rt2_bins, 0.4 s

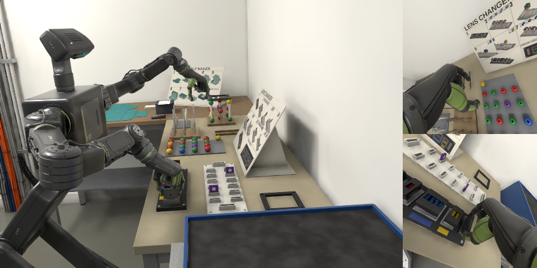R 398 -168 55, 0 1 -100, 99 12 0, 24, tips 15 19 124, 15 72 125, 7 45 62, -10 43 56, -22 42 51. L 441 431 238, 0 -1 -100, -91 -41 0, 37, tips 15 -11 124, 15 -82 125, 7 -44 74, -10 -40 66, -22 -39 59. Base. Camera 621 -1191 558, -11 95 -29, 99 9 -6

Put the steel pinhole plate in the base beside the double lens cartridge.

0 128 128 125 128 128 128 191 127 112 131 126 143 132 128 128 128 128 128 128 128 128 128 128 128 128 128 128 128 156 128 128 128 128 128 128 128 128 128 128 128 128 128 128 128 128 128 128
